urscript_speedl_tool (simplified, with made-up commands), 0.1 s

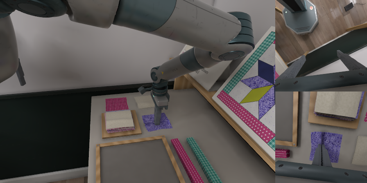R 101 584 695, 0 100 0, -17 0 99, 2. L -604 404 767, 0 100 0, -99 0 15, 128. Base. Camera 598, 1 51 86, 100 -1 0

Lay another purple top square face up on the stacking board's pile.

right: speedl(in_tool([0.002, 0.012, -0.089, 0.00, 0.02, -0.09]), a=5)
right: rq_move(247)
left: speedl(in_tool([0.000, 0.000, 0.000, 0.00, 0.00, 0.00]), a=5)
left: rq_move(0)
set_base([0.000, 0.000, 0.00])
